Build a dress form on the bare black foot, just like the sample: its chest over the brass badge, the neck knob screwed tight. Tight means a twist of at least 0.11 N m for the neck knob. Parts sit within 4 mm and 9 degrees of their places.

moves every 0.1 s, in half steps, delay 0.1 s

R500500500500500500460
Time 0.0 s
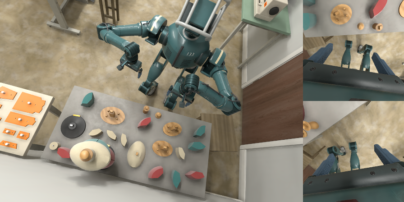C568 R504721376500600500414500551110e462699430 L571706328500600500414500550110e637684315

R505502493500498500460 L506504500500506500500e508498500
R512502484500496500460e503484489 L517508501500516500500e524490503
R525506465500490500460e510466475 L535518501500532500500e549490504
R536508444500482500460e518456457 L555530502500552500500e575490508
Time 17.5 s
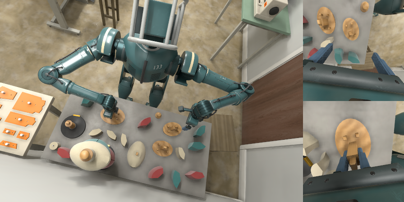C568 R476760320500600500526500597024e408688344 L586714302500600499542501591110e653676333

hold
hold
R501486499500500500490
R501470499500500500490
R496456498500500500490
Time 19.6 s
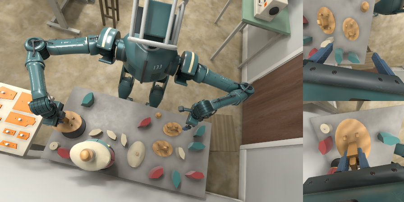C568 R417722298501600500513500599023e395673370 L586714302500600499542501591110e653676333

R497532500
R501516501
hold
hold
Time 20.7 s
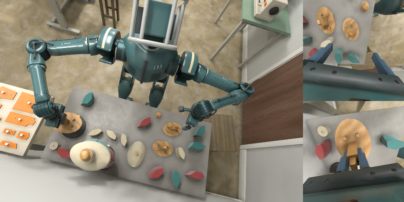C568 R416730299500600501513499599023e395675371 L586714302500600499542501591110e653676333

R499510501
R500510500
R500510500
R501510501
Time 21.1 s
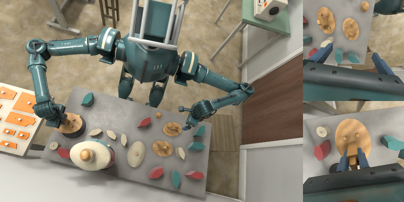C568 R415732299500600501513499599023e395676371 L586714302500600499542501591110e653676333

R501510501
R500510500
R500508500
hold
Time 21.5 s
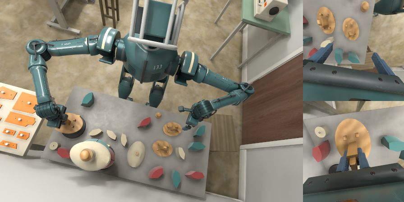C568 R416734299500600501513499599023e395677371 L586714302500600499542501591110e653676333

R500500500500500500515
R500500500500500500514
hold
hold
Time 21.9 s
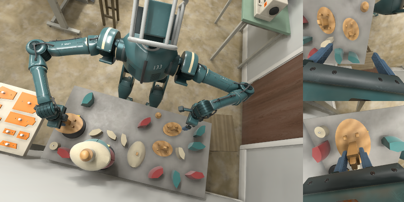C568 R416735299500600501513499599037e395677371 L586714302500600499542501591110e653676333

hold
hold
R500484500
R499462501
R499432501
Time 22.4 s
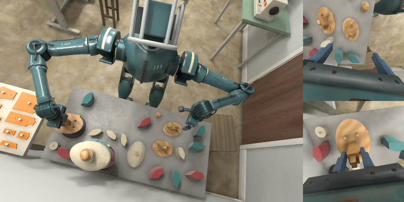C568 R415731299500600501513499599037e395676371 L586714302500600499542501591110e653676333

R500412500
R501412489
R500428476500498500540e510472472
R498460453500498500540e515478457
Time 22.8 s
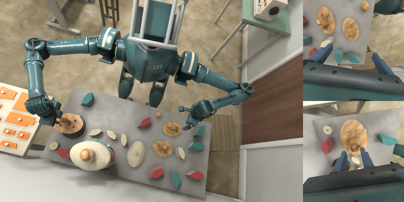C568 R415715298500600500513500599038e395672370 L586714302500600499542501591110e653676333

R494492433500496500540e522486440
R494530415500494500532
R494558403500494500500
R498578402500494500500
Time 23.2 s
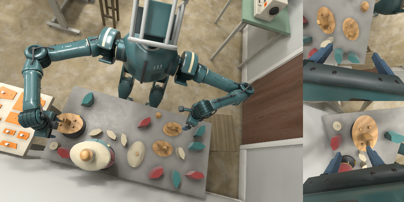C568 R415716282500600501509499600073e400669358 L586714302500600499542501591110e653676333

R502586407499494501500
R508592415499494501500
R513596427497496500500
R511590452497496500500
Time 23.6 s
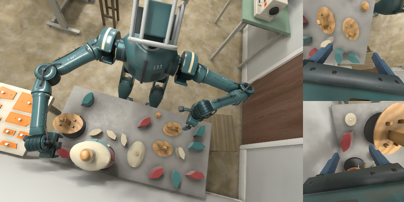C568 R416737261501600501505499600083e414678336 L586714302500600499542501591110e653676333

R507576475
R502554490
R500532497
R500516500499500501500
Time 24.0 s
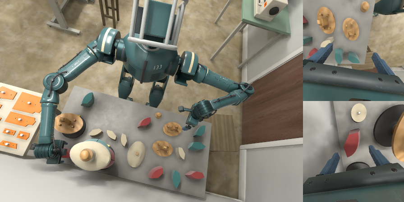C568 R417749258500600500504499600083e418684332 L586714302500600499542501591110e653676333

hold
hold
hold
R500510500
R501522499
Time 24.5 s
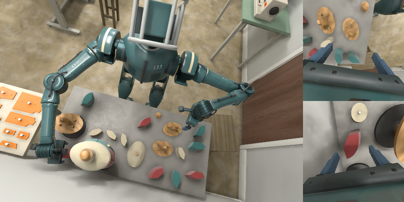C568 R417750258500600500504500600083e418685333 L586714302500600499542501591110e653676333

R500538497
R499548499
R499546501
R501536501
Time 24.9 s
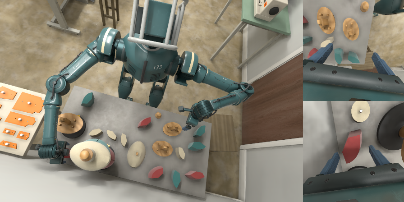C568 R417758258500600500504500600083e420690332 L586714302500600499542501591110e653676333

R500524500
R499514499
R499506499
hold
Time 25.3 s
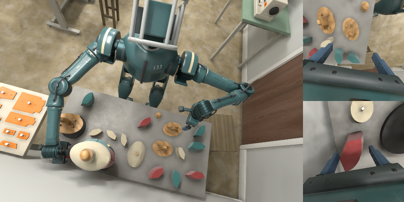C568 R417763258500600500504500600083e421691331 L586714302500600499542501591110e653676333

hold
R500500500500500500460
R499500501500500500460
R499500501500500500462
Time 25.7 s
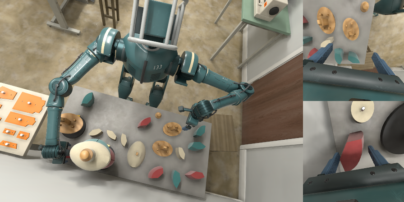C568 R417763258500600500504500600074e421691331 L586714302500600499542501591110e653676333

hold
hold
hold
hold
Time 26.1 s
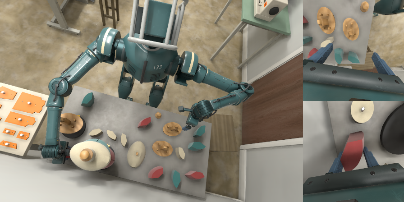C568 R417763258500600500504500600051e421691331 L586714302500600499542501591110e653676333

hold
R500484500
R499468501
R497454505500498500500
R498448513500496500500
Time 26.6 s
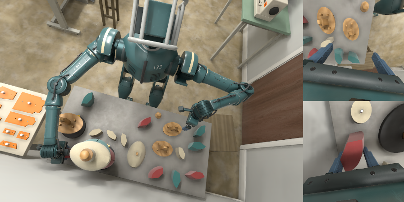C568 R417759258500600500504500600051e419690332 L586714302500600499542501591110e653676333

R499430525500492500500
R502414541500488500500
R512404559501484499500
R529404571501484499500e454450560
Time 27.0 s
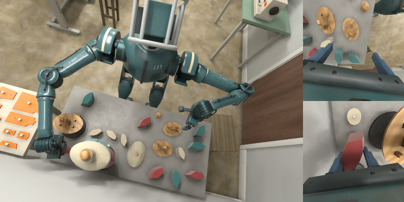C568 R417740267500600499495501600051e409680342 L586714302500600499542501591110e653676333

R553410571501488499500
R571420568
R577438568501504499500
R571456573503512500500
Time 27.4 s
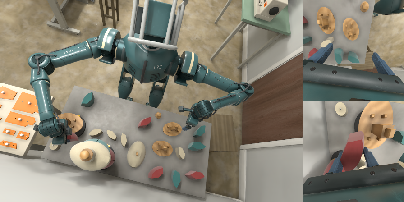C568 R429724280500600499490501599051e403673350 L586714302500600499542501591110e653676333

R549474588501518499500
R525490601501524499500
R500510594501524499500
R482524573501520499500
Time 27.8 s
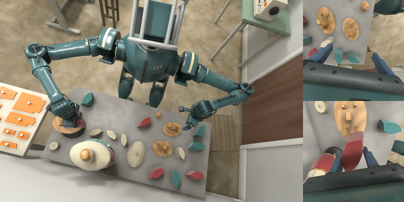C568 R437720301499600499506501600051e397672365 L586714302500600499542501591110e653676333

R468538539501514499500
R460542509503508500500
R468534494e498504507
R478524490
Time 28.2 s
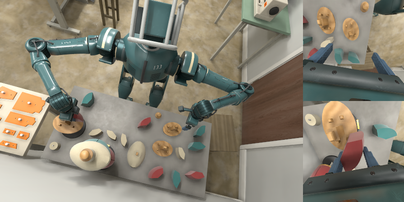C568 R430727306500600501513499599051e394675372 L586714302500600499542501591110e653676333

hold
hold
R501500499
hold
hold
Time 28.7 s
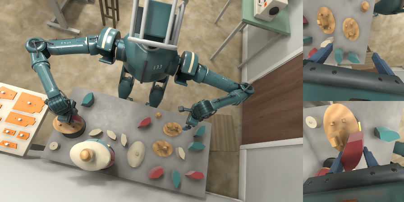C568 R428729305500600500513500599051e394675372 L586714302500600499542501591110e653676333

hold
R499502499
R496504496
R496506496
R499508499
R500510500
